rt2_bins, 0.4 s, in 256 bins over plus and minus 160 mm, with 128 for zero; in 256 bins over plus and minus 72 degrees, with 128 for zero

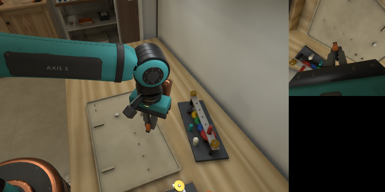R 740 -2 911, 0 0 -100, -82 57 0, 11. Camera 673 -363 1381, 10 72 -69, 98 -18 -4

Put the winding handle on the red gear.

0 157 120 139 128 129 99 254
